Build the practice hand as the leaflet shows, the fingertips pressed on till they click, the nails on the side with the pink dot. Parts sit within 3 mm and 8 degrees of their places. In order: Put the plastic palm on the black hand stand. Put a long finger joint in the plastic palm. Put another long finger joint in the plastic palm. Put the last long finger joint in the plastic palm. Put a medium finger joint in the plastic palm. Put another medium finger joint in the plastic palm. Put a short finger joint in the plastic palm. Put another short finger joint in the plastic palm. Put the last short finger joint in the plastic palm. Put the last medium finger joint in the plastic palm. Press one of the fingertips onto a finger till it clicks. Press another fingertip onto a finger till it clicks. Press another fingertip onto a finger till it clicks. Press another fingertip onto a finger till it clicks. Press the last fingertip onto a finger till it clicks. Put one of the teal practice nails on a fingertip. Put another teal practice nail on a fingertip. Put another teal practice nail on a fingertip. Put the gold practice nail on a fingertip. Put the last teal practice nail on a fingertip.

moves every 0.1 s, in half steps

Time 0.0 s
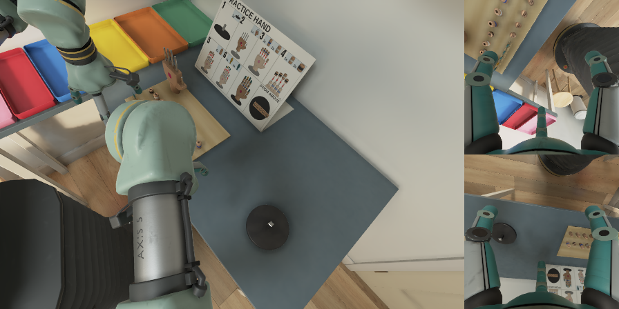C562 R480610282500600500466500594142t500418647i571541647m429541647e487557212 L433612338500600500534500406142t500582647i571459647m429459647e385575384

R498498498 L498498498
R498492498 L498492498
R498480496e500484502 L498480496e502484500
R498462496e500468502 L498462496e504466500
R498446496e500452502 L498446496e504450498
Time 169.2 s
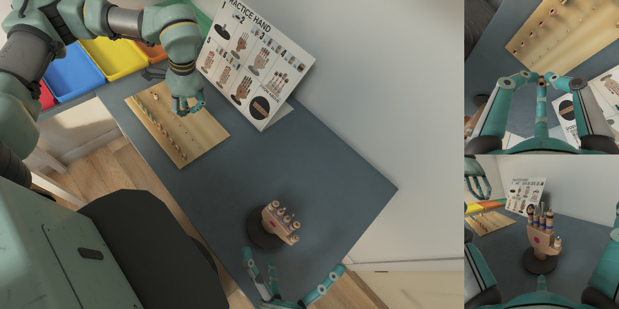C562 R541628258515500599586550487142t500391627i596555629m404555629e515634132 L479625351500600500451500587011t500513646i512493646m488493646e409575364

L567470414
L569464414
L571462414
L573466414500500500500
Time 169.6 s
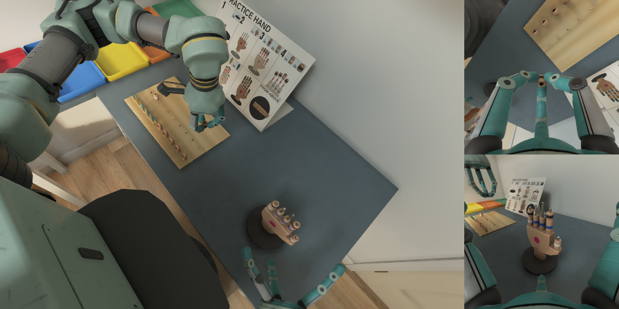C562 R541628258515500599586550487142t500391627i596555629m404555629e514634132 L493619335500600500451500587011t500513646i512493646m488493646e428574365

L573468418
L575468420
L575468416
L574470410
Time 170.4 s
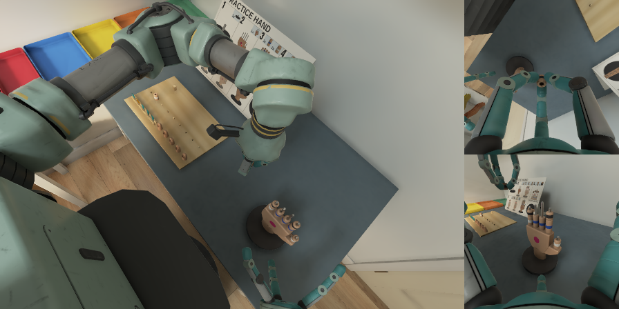C562 R541628258515500599586550487142t500391627i596555629m404555629e514633132 L521610303500600501451499587011t500513646i512493646m488493646e471569352

L558492427
L556494431i492506495
L552496439
L549498445
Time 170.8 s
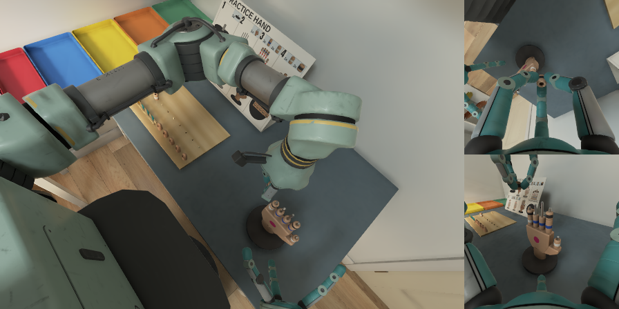C562 R541628258515500599586550487142t500391627i596555629m404555629e514633132 L532609291500600500451499587011t500513646i512493646m488493646e484567341

L543500449
L539502452
L530510462
L522518473
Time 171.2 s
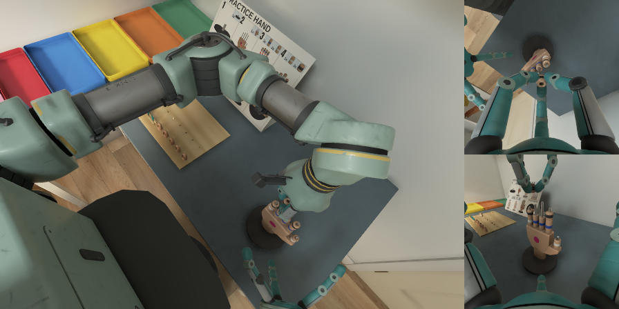C562 R541628258515500599586550487142t500391627i596555629m404555629e514634132 L540611282500600500451499587011t500513646i512493646m488493646e492567332

L511522485
L504520494
L500516498
L498510500
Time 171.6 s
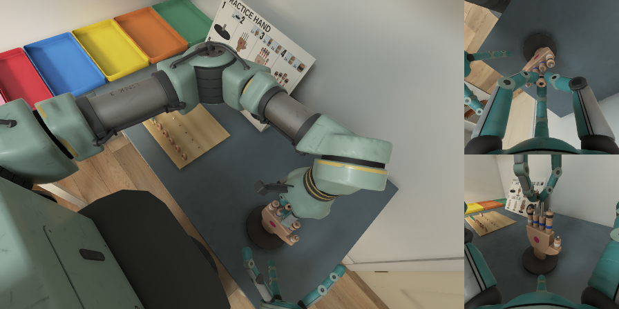C562 R541628258515500599586550487142t500391627i596555629m404555629e514634132 L541615281500600500451500587011t500513646i512493646m488493646e494570330

hold
L496500500
hold
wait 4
L494498502
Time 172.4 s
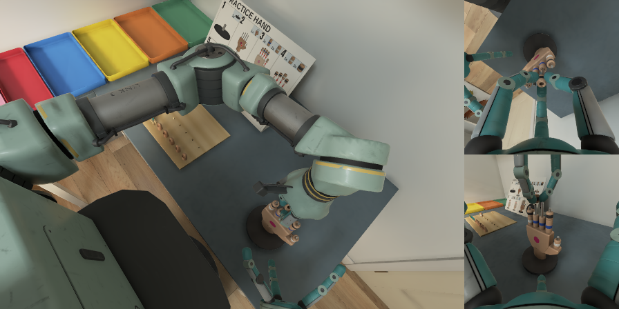C562 R541628258515500599586550487142t500391627i596555629m404555629e514634132 L541616281500600500451500587011t500513646i512493646m488493646e494571330

hold
hold
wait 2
L498498502
hold
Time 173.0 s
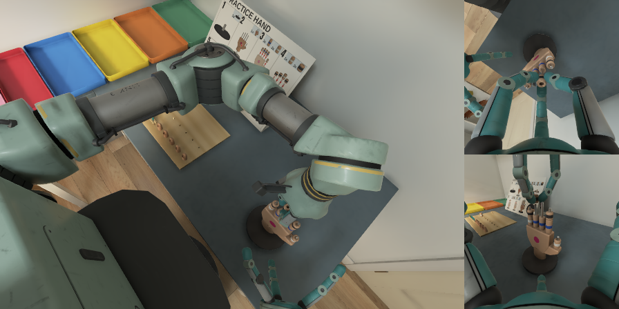C562 R541628258515500599586550487142t500391627i596555629m404555629e514634132 L541616281500600500451500587011t500513646i512493646m488493646e494571331

L498500502
L496500502
L496502502
L496502502
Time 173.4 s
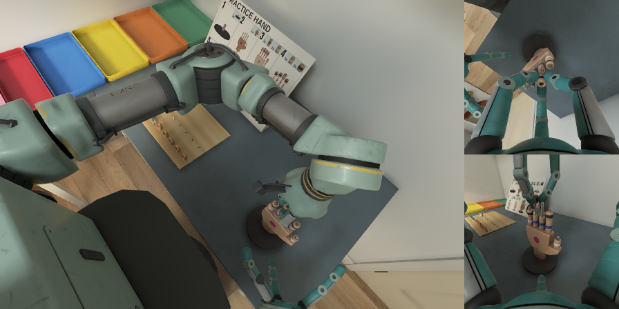C562 R541628258515500599586550487142t500391627i596555629m404555629e514634132 L541616282500600500451500587011t500513646i512493646m488493646e493572331

L498504500
L498504500
L496504500
L496504500
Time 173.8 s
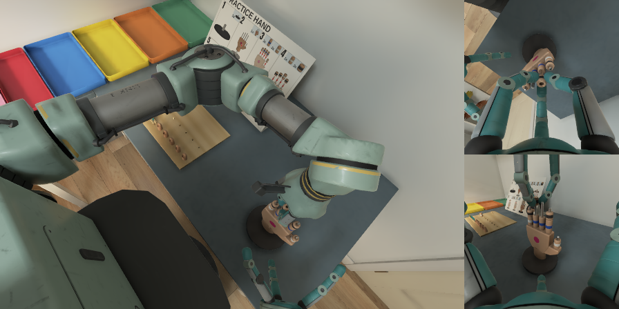C562 R541628258515500599586550487142t500391627i596555629m404555629e514634132 L541617282500600500451500587011t500513646i512493646m488493646e493572331

L496504500
L498504500
L498504502
L496504502
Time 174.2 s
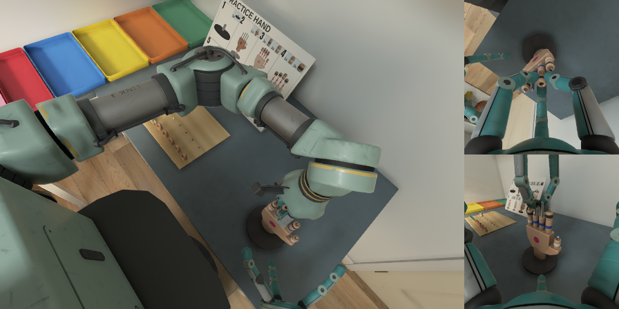C562 R541628258515500599586550487142t500391627i596555629m404555629e514634132 L541619282500600500451500587011t500513646i512493646m488493646e493573331

hold
hold
hold
L498496500t500494498i494505497m507504497
L498494500t500498499i498502499m503501499
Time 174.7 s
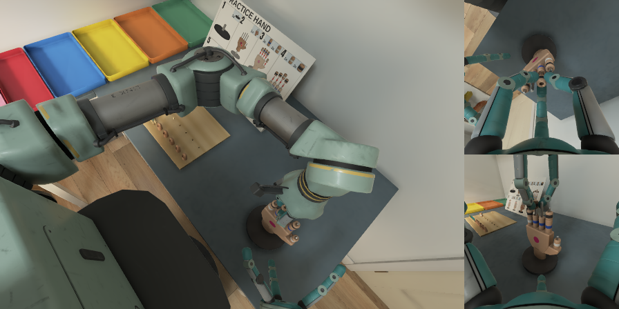C562 R541628258515500599586550487142t500391627i596555629m404555629e514634132 L541619282500600500451500587011t500513646i512494646m488493646e493574331

Lt500501500i501500500m499500500
Lt500502500i502499500m498499500
Lt500503500i503498500m497499500
Lt500504500i503498500m496498500
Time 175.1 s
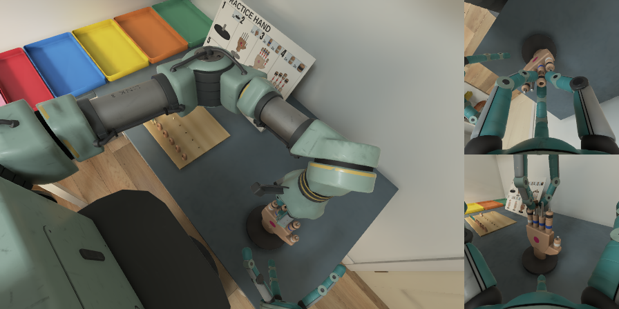C562 R541628258515500599586550487142t500391627i596555629m404555629e514634132 L541619282500600500451500587016t500516647i514493646m486492647e493573331

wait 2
Lt500501500i501499500
hold
Lt500501500
L496496500t500503500i502498500m498499500
L496492500
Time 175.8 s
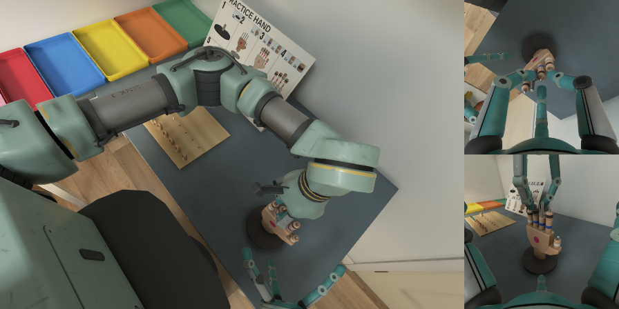C562 R541628258515500599586550487142t500391627i596555629m404555629e514634132 L541619282500600500451500587024t500520647i517490646m483490647e493573331

L498486500
L500474500
L498464500
L492452508e500472502
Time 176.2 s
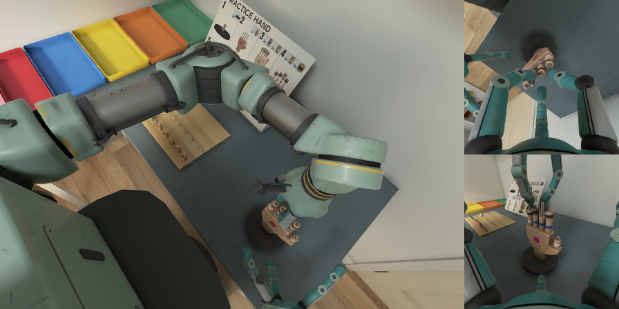C562 R541628258515500599586550487142t500391627i596555629m404555629e514634132 L541615282500600500451500587028t500522647i519489646m481489647e493570331

L481448519500502500500e489470513
L463462542e470480536
L444486561500504500500e451494555
L433502574500506500500e434506566
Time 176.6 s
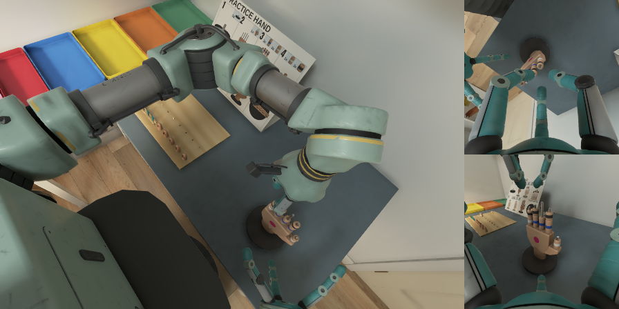C562 R541628258515500599585550487142t500391627i596555629m404555629e514633132 L535608288500600501452500588028t500522647i519489646m481489647e488567337

L427508580500508502500e426512570
L425510582500508502500
L425512582500506500500
L425516582500506500500
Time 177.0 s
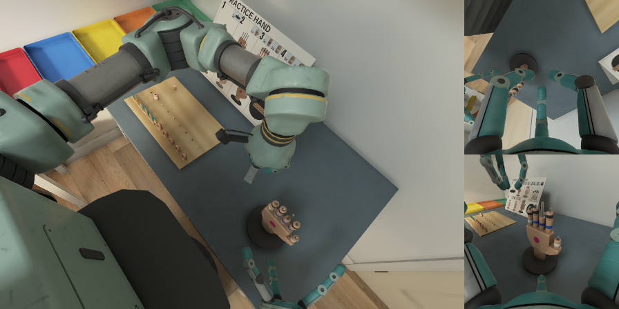C562 R541628258515500599586550487142t500391627i596555629m404555629e514633132 L522610304500600500456500590028t500522647i519489646m481489647e473569350

L425520584500506500500
L425522584500508502500
L425522584500508502500
L425522586500506500500
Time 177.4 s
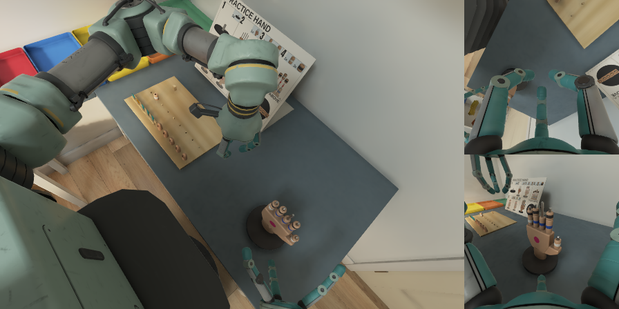C562 R541628258515500599586550487142t500391627i596555629m404555629e515633132 L508615319500600500461500592028t500522647i519489646m481489647e453571360

L425520586500506500500
L425520586500506500500
L427520584502508500500
L427522582502508500500
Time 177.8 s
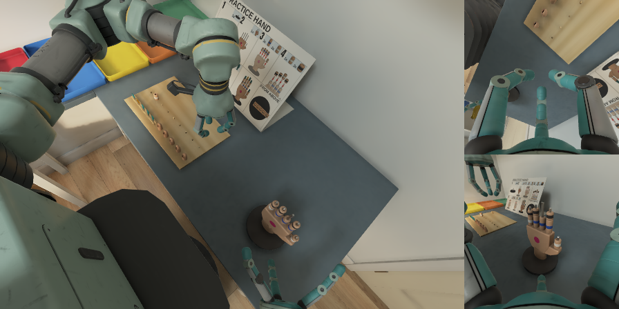C562 R541628258515500599586550487142t500391627i596555629m404555629e515633132 L494619336500600500465500594028t500522647i519489646m481489647e432572365

L427522580
L427522582500506502500
L425524586500506502500
L427522586500508500500
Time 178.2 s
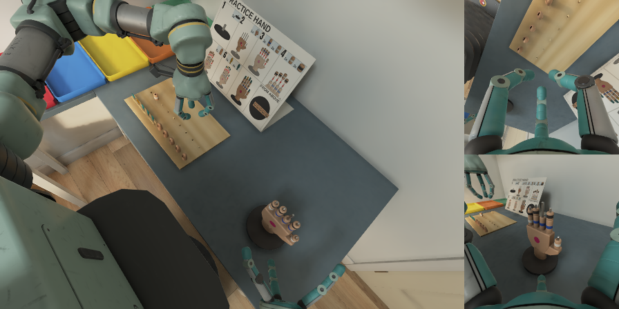C562 R541628258515500599586550487142t500391627i596555629m404555629e515633132 L480624351500600500469500595028t500522647i519489646m481489647e412573365

L427518582502506500500
L425518580502506500500
L423518579502506500500
L421520583500508500500
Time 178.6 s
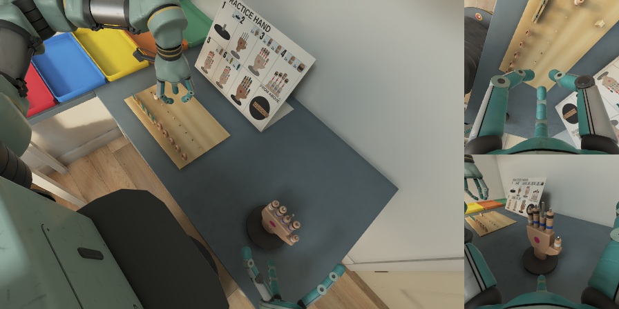C562 R541628258515500599586550487142t500391627i596555629m404555629e515633132 L466628367500600500473500596028t500522647i519489646m481489647e397572362

L419518583500508500500
L421520583500506500500
L427522582502506500500
L438532572502506500500
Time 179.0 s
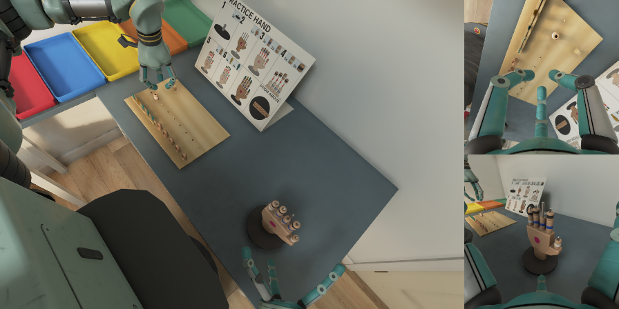C562 R541628258515500599586550487142t500391627i596555629m404555629e515633132 L452632384500600499477501597028t500522647i519489646m481489647e386572358

L446544561502506500500
L457556545
L468562532
L481562519
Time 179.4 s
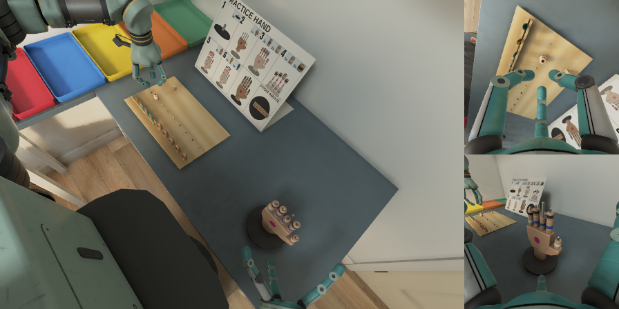C562 R541628258515500599586550487142t500391627i596555629m404555629e515633132 L443643394500600500480500598028t500522647i519489646m481489647e384574357

L489554511
L496544502
L498534498
L500524496
